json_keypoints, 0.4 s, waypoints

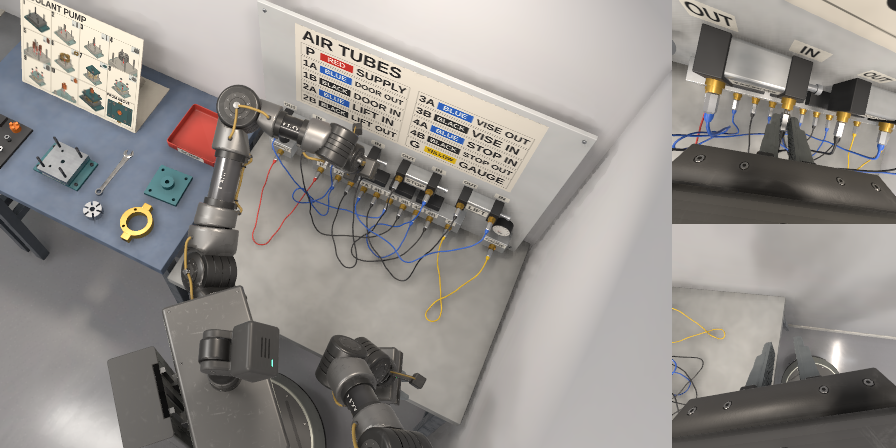R 407 -119 280, 43 -21 -88, -43 -90 0, 28. L 532 462 210, 38 18 -91, 70 -70 15, 12. Base. Camera 110 -330 1692, 18 40 -90, 94 -32 5
{"right": {"points": [355.5, -93.8, 385.2, 417.4, -97.0, 279.7, 396.6, -140.2, 279.7]}, "left": {"points": [486.3, 440.2, 319.1, 543.0, 451.0, 212.6, 520.4, 473.7, 207.8]}, "base": [0.0, 0.0, 0.000]}

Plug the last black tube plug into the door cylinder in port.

{"right": {"points": [356.2, -93.3, 385.1, 418.0, -96.6, 279.5, 397.2, -139.8, 279.5]}, "left": {"points": [493.9, 447.1, 318.5, 547.0, 462.7, 211.6, 532.8, 477.0, 208.6]}, "base": [0.1, 0.0, 0.000]}
